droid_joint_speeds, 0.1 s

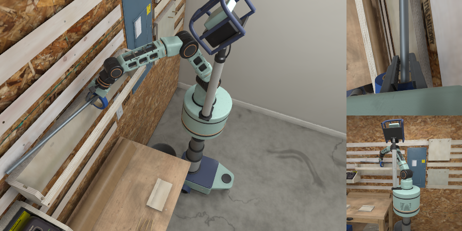R joints -53 27 -5 72 2 40 131, 510 571 723, 44 50 -75, 86 0 50, 19. Torso joints 481. Camera -110 1159 1642, 18 -59 -79, -93 -36 5

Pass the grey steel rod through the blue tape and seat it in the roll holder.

[0.00, 0.00, 0.00, 0.00, 0.00, 0.00, 0.00, 1.00, 0.000]
